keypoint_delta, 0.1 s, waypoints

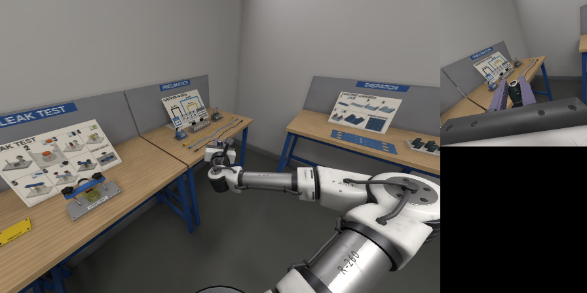R -2 342 535, -1 5 100, 99 15 0, 24. Base. Head 0 34. Camera 623, 0 57 82, 100 0 0

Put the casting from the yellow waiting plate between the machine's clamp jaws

R500499500523504500476497500 B478496440 E501497
